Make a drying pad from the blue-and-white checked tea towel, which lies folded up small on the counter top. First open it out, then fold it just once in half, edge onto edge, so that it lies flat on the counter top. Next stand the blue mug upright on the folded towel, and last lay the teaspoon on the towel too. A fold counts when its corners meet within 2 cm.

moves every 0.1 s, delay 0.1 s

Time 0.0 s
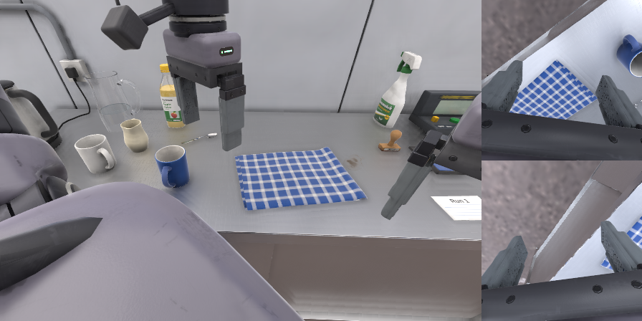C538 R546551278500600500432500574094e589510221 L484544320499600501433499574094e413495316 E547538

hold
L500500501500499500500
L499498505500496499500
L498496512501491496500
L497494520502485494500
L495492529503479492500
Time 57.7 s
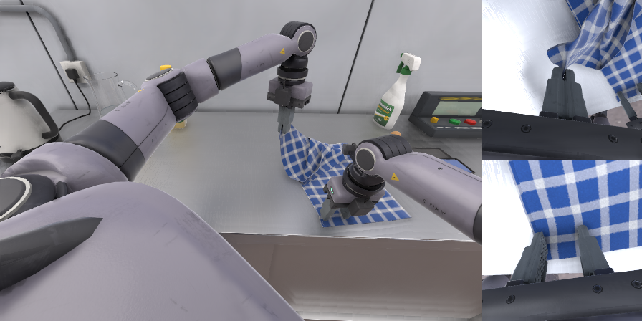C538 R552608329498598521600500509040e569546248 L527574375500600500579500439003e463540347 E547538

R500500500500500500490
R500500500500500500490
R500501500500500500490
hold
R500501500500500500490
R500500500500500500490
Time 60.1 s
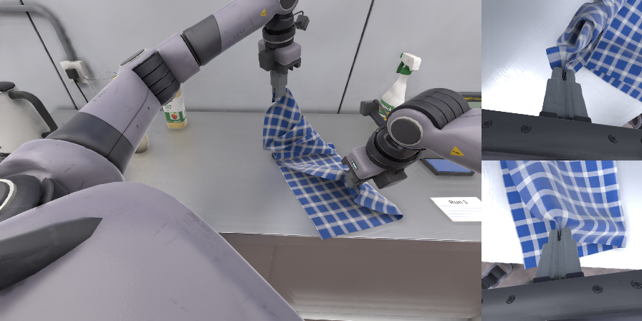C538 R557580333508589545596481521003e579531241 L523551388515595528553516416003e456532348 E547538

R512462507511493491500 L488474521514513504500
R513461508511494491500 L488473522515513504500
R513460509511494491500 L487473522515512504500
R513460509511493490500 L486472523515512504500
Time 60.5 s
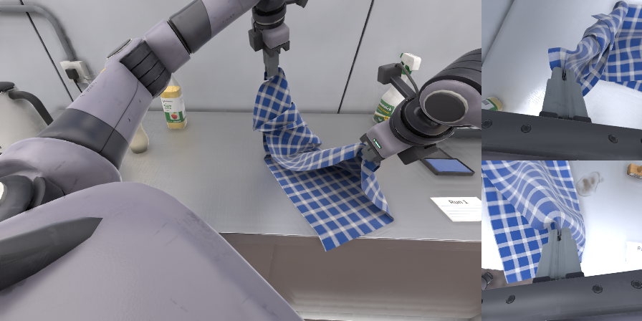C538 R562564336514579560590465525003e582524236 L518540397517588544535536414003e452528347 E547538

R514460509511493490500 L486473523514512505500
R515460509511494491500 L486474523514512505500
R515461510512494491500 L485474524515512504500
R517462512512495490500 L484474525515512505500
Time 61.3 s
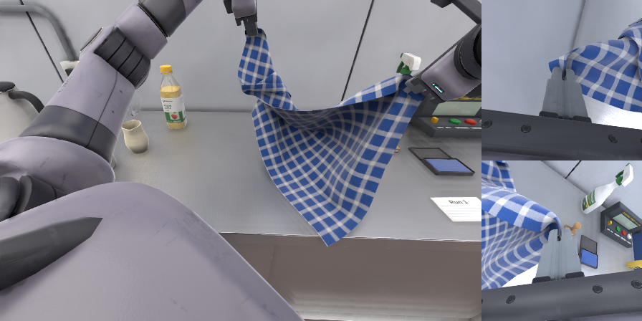C538 R576532345523550584570432522003e584515231 L505519418523567571499573431003e444524346 E547538

R519467516510499488500 L483481525516505511500
R519467516511499487500 L481482526516505511500
R519468516511500487500 L482482526516505512500
R519469516511500488500 L483482526515505512500
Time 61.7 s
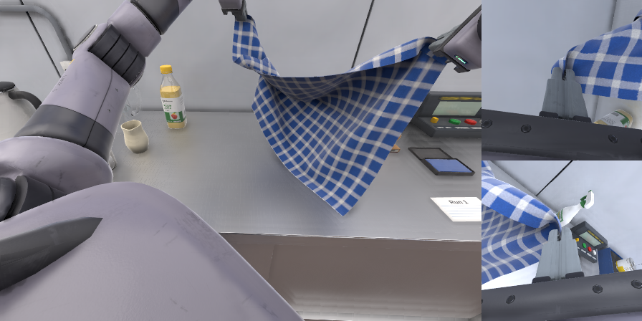C538 R584518352529532590556418512003e582513232 L498511428520553582482585450003e442523345 E547538

R518469516510499488500 L483482525515505511500
R518470515510499488500 L482481525516505511500
R517471515510499488500 L482481525516505511500
R515475513508499490500 L484483524515505511500
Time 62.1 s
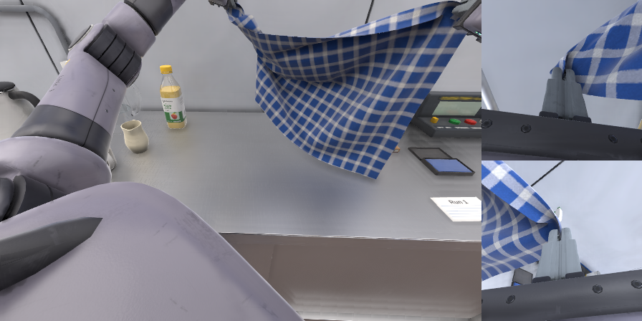C538 R591505358532514594541409500003e577514236 L491503439519536591464589472003e441523345 E547538

R513479511507500492500 L486485521513504510500
R507487506 L491491512508503506500
R502495502502500498500 L497496504
hold
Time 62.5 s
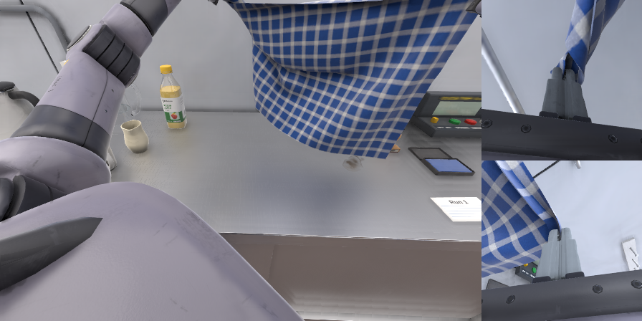C538 R595498362532504594532406493003e572515240 L486498446520525595453587487003e440523345 E547538

hold
hold
hold
hold
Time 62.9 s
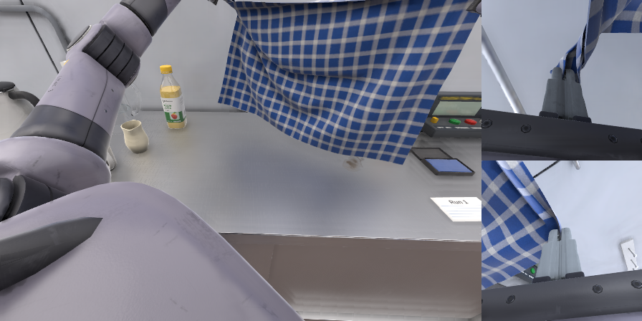C538 R595498362532503595531405492003e572516241 L486498446520525595453587487003e440523345 E547538

hold
hold
hold
hold
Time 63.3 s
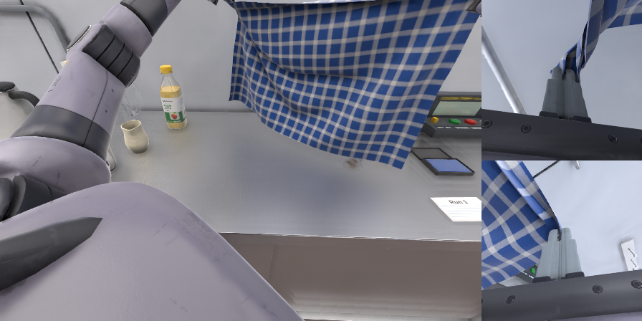C538 R595498362532503595531405492003e572516241 L486498446520525595453587487003e440523345 E547538

hold
hold
hold
hold
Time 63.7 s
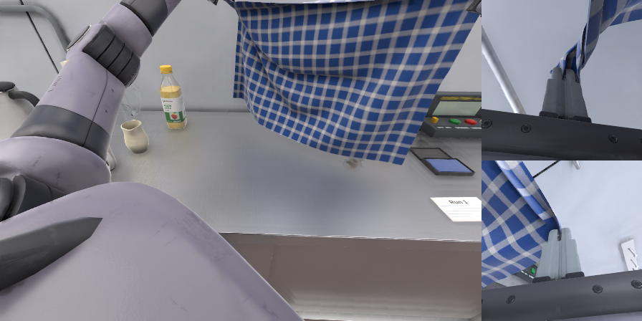C538 R595498362532503595531405492003e572516241 L486498446520525595453587487003e440523345 E547538

hold
hold
hold
hold
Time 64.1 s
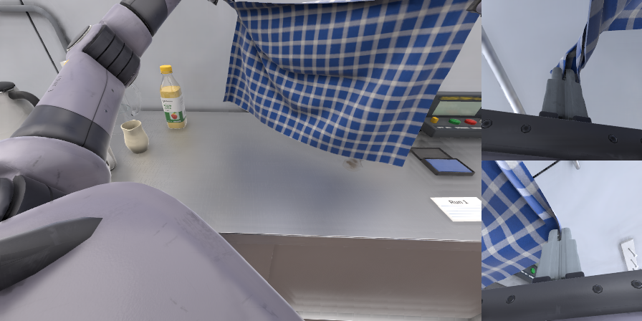C538 R595498362532503595531405492003e572516241 L486498446520525595453587487003e440523345 E547538

hold
hold
hold
hold
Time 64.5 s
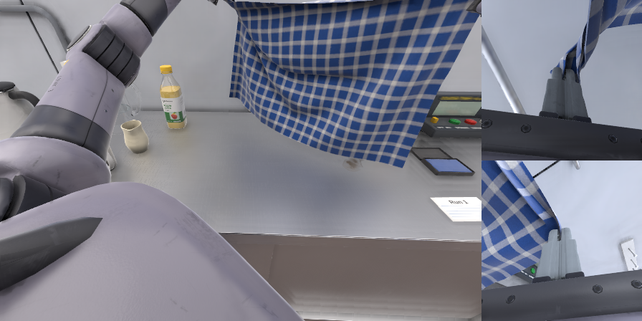C538 R595498362532503595531405492003e572516241 L486498446520525595453587487003e440523345 E547538

hold
hold
hold
hold
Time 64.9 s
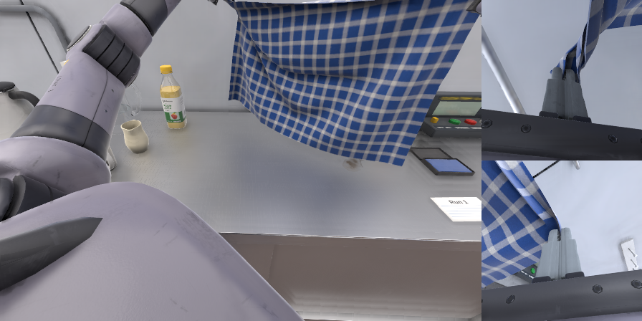C538 R595498362532503595531405492003e572516241 L486498446520525595453587487003e440523345 E547538

hold
hold
hold
hold
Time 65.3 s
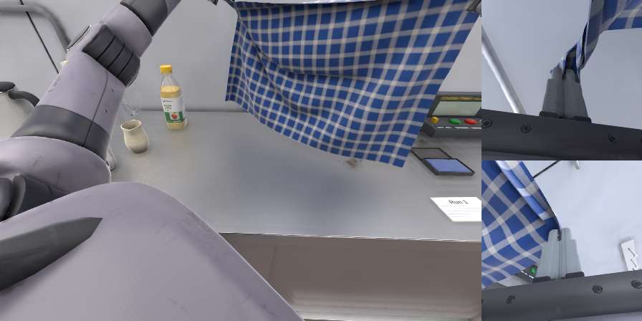C538 R595498362532503595531405492003e572516241 L486498446520525595453587487003e440523345 E547538

hold
hold
hold
hold
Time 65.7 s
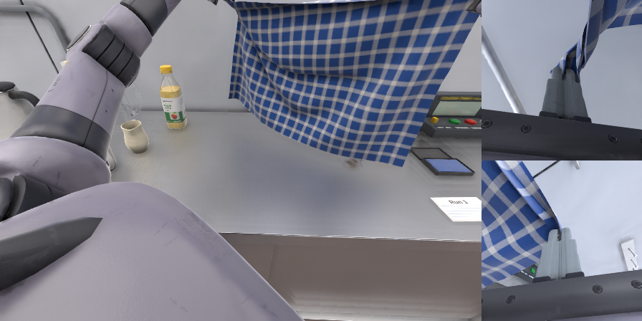C538 R595498362532503595531405492003e572516241 L486498446520525595453587487003e440523345 E547538

hold
hold
hold
hold
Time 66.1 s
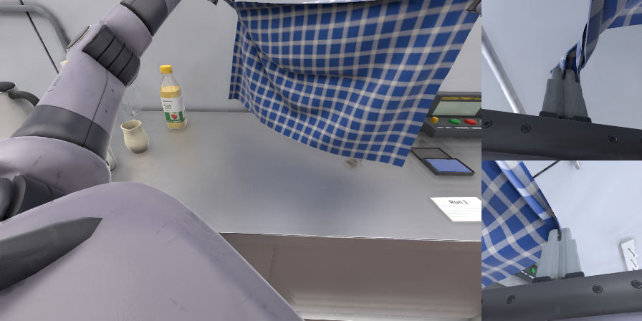C538 R595498362532503595531405492003e572516241 L486498446520525595453587487003e440523345 E547538

hold
hold
hold
hold
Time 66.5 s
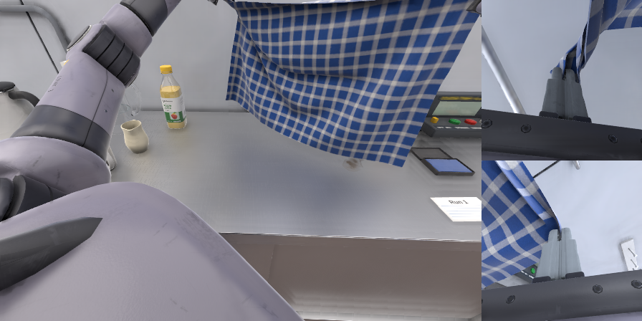C538 R595498362532503595531405492003e572516241 L486498446520525595453587487003e440523345 E547538

hold
hold
hold
hold
hold
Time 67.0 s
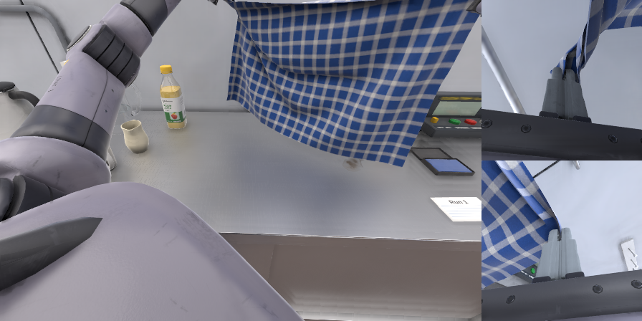C538 R595498362532503595531405492003e572516241 L486498446520525595453587487003e440523345 E547538

hold
hold
hold
hold
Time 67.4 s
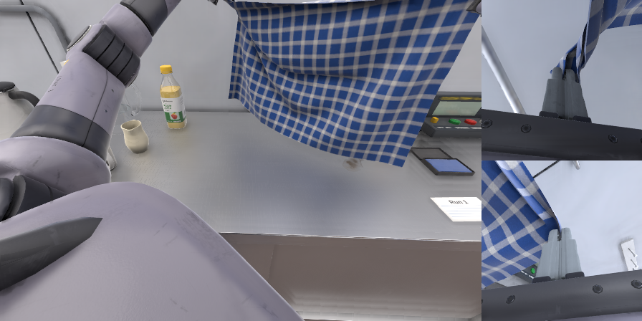C538 R595498362532503595531405492003e572516241 L486498446520525595453587487003e440523345 E547538

hold
hold
hold
hold
hold
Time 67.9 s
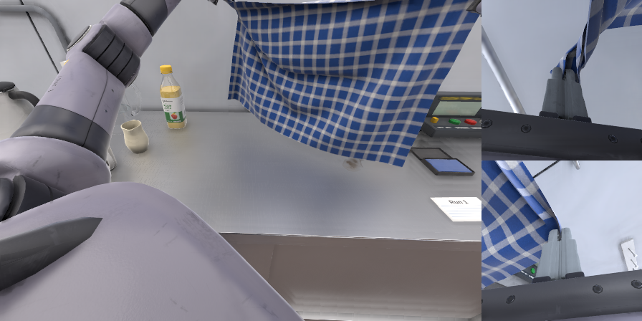C538 R595498362532503595531405492003e572516241 L486498446520525595453587487003e440523345 E547538

hold
hold
hold
hold
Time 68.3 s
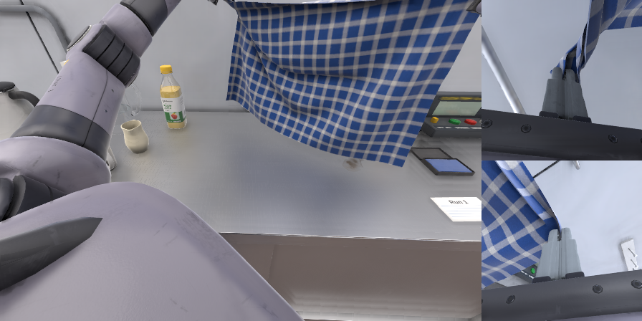C538 R595498362532503595531405492003e572516241 L486498446520525595453587487003e440523345 E547538

hold
R507500497 L498500501
R514500494 L496500503
R519500493 L496500504
R517500494 L496500503
R512500496 L496500503
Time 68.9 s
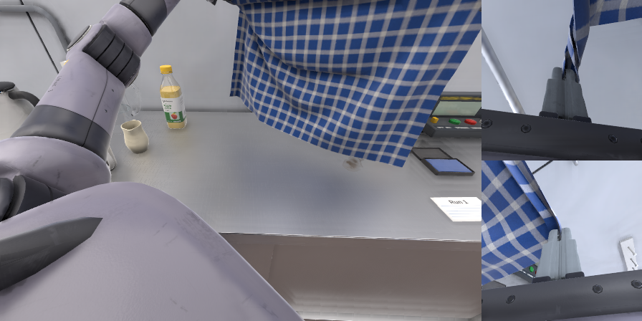C538 R600498360532503595531405492003e574516239 L486498447520525595453587487003e440523345 E547538

hold
hold
hold
hold
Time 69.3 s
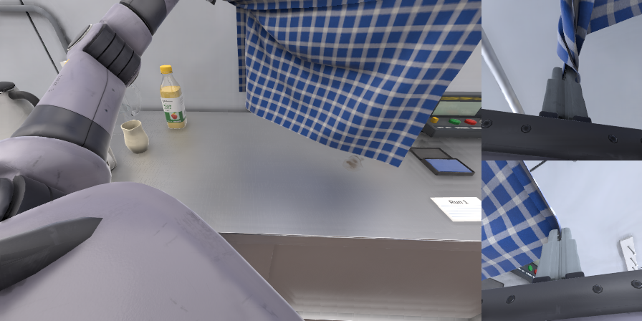C538 R602498360532503595531405492003e576516238 L485497448521525595453588487003e440523345 E547538

hold
hold
hold
hold
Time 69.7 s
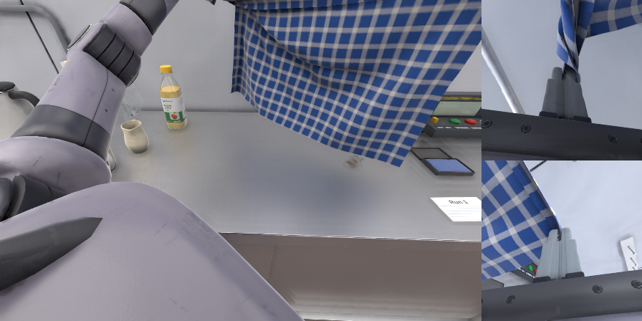C538 R602498360532503595531405492003e576516238 L485497448521525595453588487003e440523345 E547538

hold
hold
hold
hold
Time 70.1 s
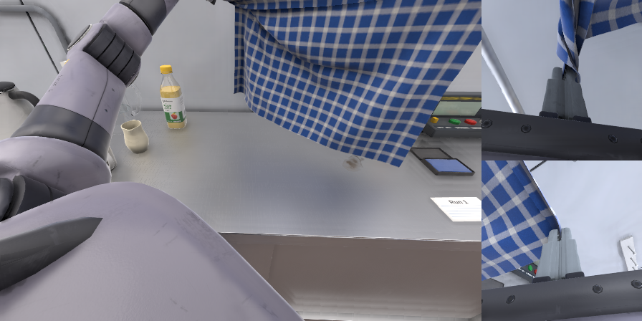C538 R602498360532503595531405492003e576516238 L485497448521525595453588487003e440523345 E547538

hold
hold
R502499499 E500499
E500485
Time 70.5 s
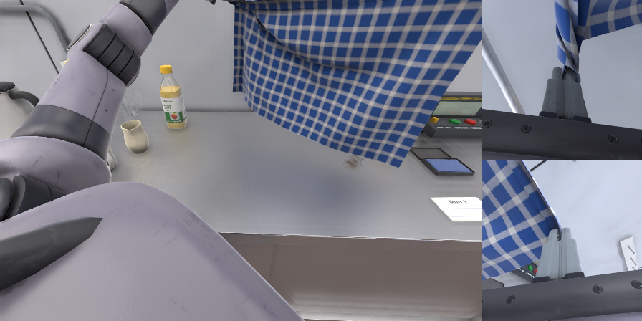C538 R602498359532503595531405492003e576516238 L485497448521525595453588487003e440523345 E547538

E500461
E500439
E500437
E500455
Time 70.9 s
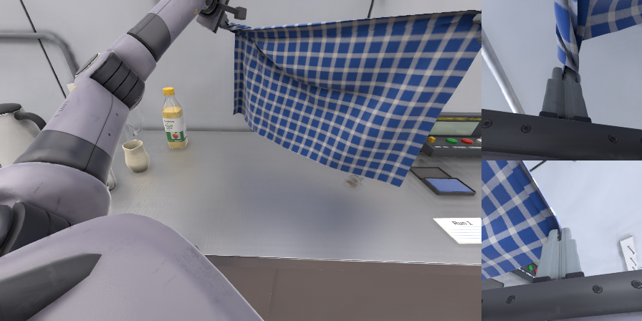C531 R602501359532503595531405492003e576519238 L485500447521525595453588487003e441526344 E547531

hold
hold
hold
hold
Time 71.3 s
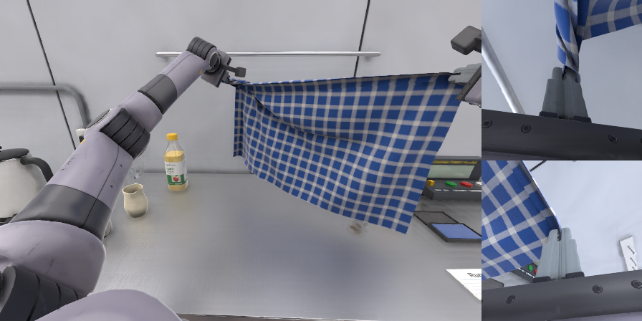C522 R602504359532503595531405492003e576522237 L485503447521525595453588488003e441529344 E547522

hold
hold
hold
hold
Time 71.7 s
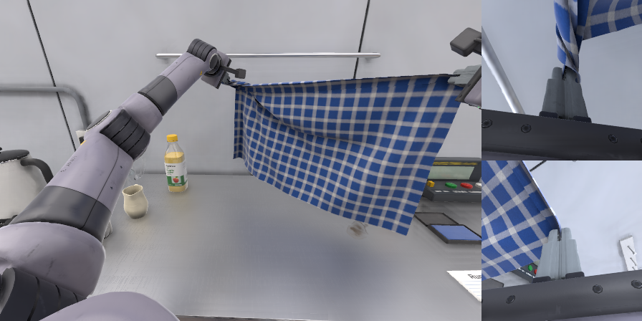C522 R602504359532503595531405492003e576522237 L485503447521525595453588488003e441529344 E547522

hold
hold
hold
hold
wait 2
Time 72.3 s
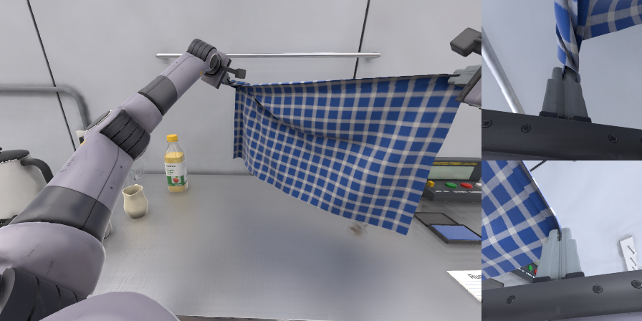C522 R602504359532503595531405492003e576522237 L485503447521525595453588488003e441529344 E547522

hold
L498501494500507498500
L497501486500515496500
L495500483500518495500
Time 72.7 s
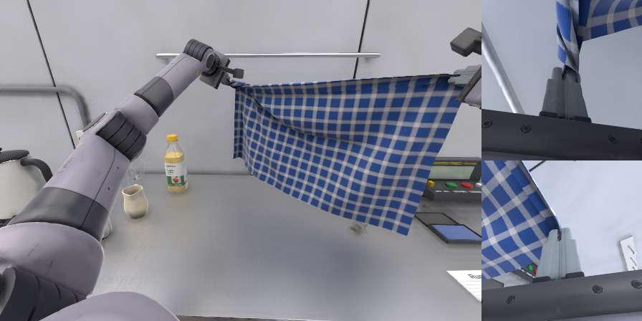C522 R603504359532503595532405492003e575522237 L485504445528525593454588490003e438530344 E547522

L497500482500519495500
L499500481500520495500
L498500480500520495500
L497499480500520495500
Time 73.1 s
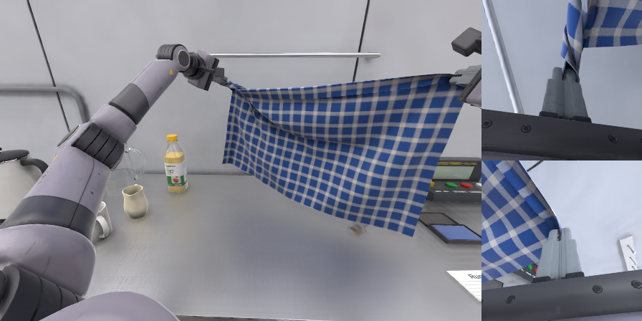C522 R603504358533503594531405492003e576522237 L484504438553522582459591502003e428535343 E547522

R500500500 L498499479500520495500
L498499479500520495500
L498499479499519495500
L497499479499519494500
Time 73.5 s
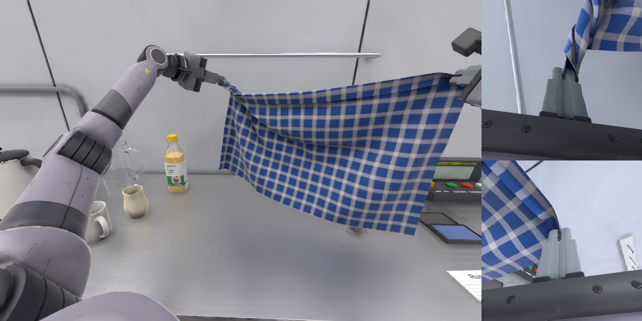C522 R603504358533503594531405492003e576522237 L483504429575518563468594512003e422538341 E547522

L497499480497518493500
L498500488482509486500
L500500495464499478500e498495499
L501499499454493475500e498496498
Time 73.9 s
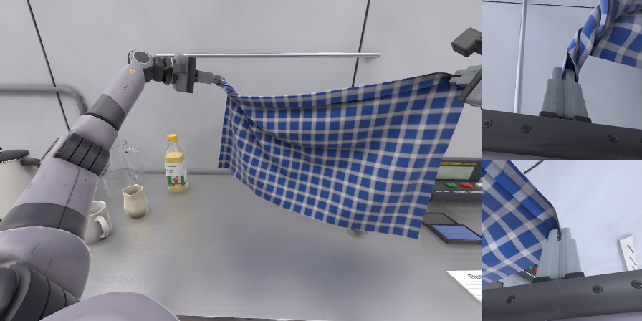C522 R603504358533503594531405492003e576522237 L482504423588514546485599499003e421539341 E547522

L500499500452492474500
L500501500452492475500
L500501500452492474500
L500499500453492474500
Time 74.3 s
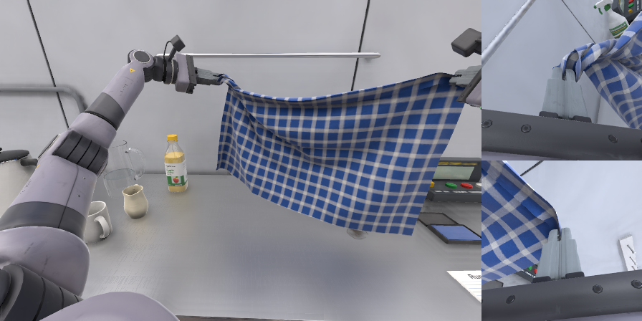C522 R603504358533503594531405492003e576522237 L482504423588515546521573435003e421538340 E547522

L500500500453492474500
L500500500452493474500
L500500500452493474500
L500500500453492474500
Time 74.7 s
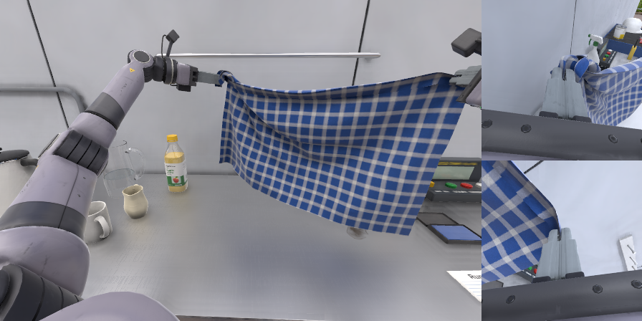C522 R603504358533503594531405492003e576522237 L482504423588515545545505411003e421538340 E547522

L500500500452492474500
L500500500452492475500
L500499500452493474500e498497497
L500499500452492474500
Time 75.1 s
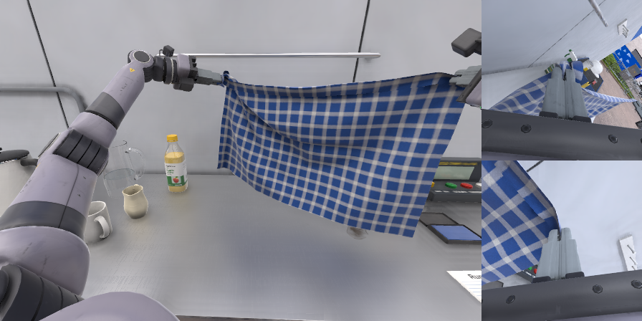C522 R603504358533503594531405492003e576522237 L482504423588515545542433439003e421538340 E547522

L499499500452492474500
L500500500453492474500
L500500500453492474500
L499500500452493474500
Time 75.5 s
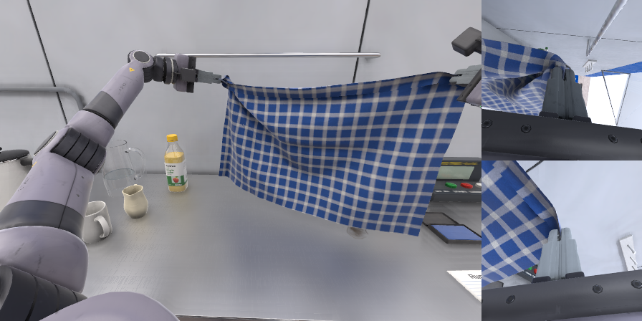C522 R603504358533503594531405492003e576522237 L482504423588514545513401504003e420537340 E547522

L499499500453493475500
L500500500453493475500
L500500500456493476500
L500500500472495485500
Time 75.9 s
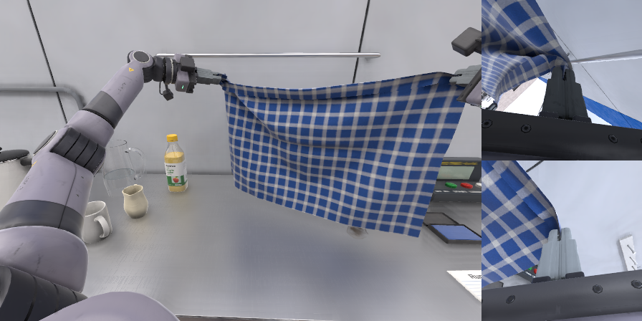C522 R603504358533503594531405492003e576522237 L482504423588513545478428566003e420537340 E547522

L500500500488498494500
hold
hold
hold
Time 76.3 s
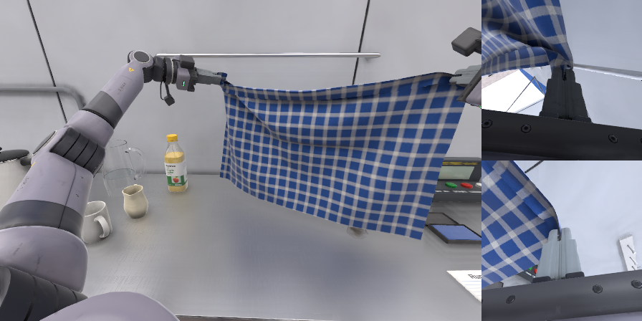C522 R603504358533503594531405492003e576522237 L482504423588513545470443577003e420537340 E547522

hold
hold
hold
hold
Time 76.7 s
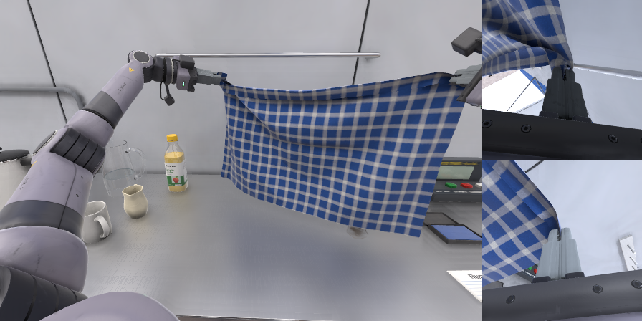C522 R603504358533503594531405492003e576522237 L482504423588513545470443577003e420537340 E547522

hold
hold
hold
hold
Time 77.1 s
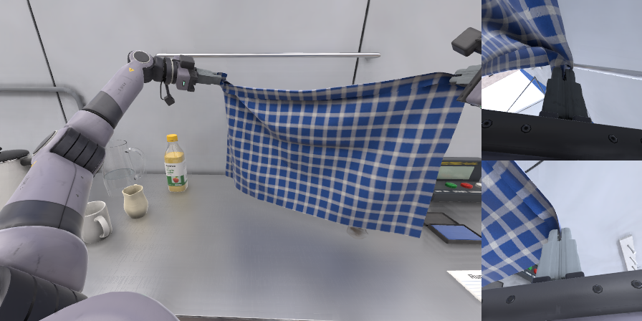C522 R603504358533503594531405492003e576522237 L482504423588513545470443576003e420537340 E547522

hold
hold
hold
hold
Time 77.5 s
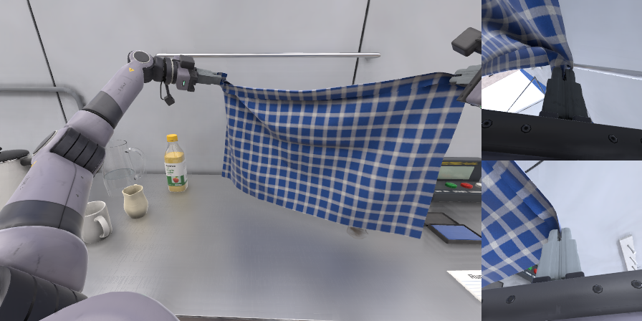C522 R603504358533503594531405492003e576522237 L482504423588513545470443576003e420537340 E547522

hold
hold
hold
hold
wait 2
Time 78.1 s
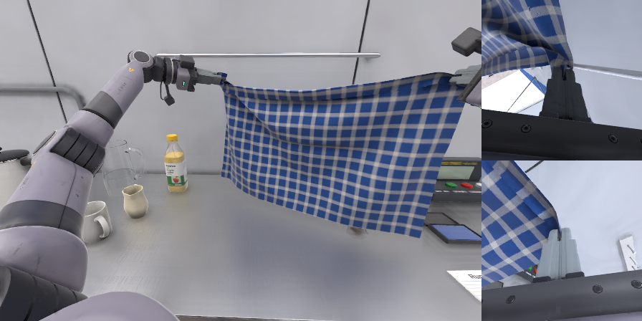C522 R603504358533503594531405492003e576522237 L482504423588513545470443576003e420537340 E547522

hold
hold
hold
L503500514501493500500
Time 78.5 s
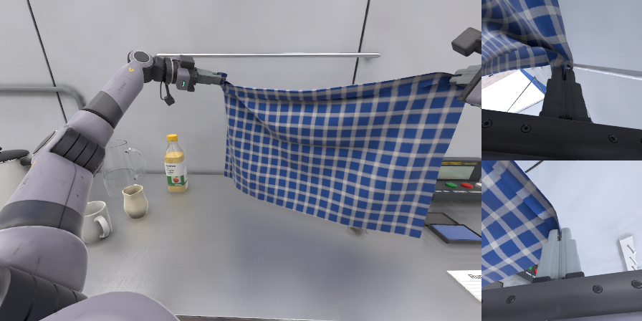C522 R603504358533503594531405492003e576522237 L482504423588513545470443576003e420537340 E547522

L507500528502485501500
L510501533502482502500
L508501534501481502500e514489504
L506500532501482502500
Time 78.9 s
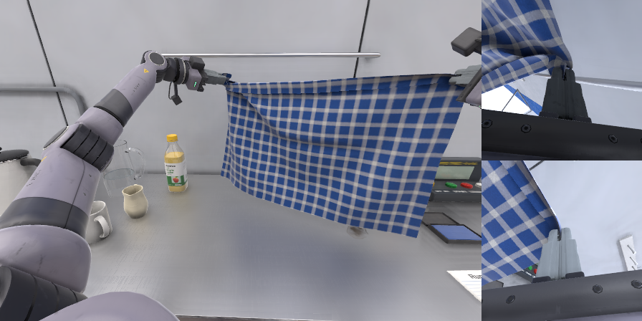C522 R603504359532503595531405492003e575522237 L485504433578514561457441568003e423535341 E547522

L505499529502484502500
L502501518502490501500
L498501509501495500500
L495501503
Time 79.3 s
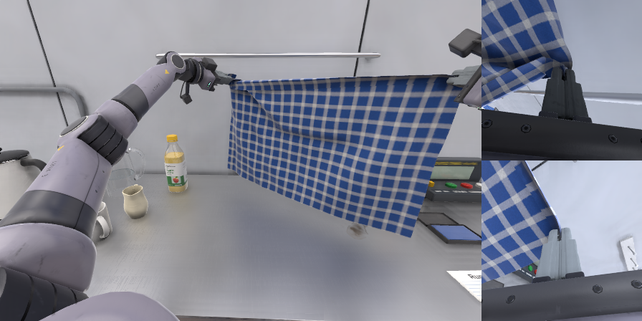C522 R602505359532503595531405492003e575522237 L488504442566514574447439559003e430531342 E547522

L496500502500498500500
hold
hold
hold
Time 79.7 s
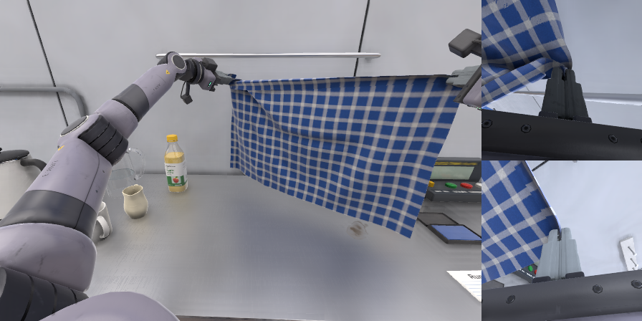C522 R602504359532503595531405493003e575522237 L488504443566514574446439558003e430531343 E547522

hold
hold
hold
hold
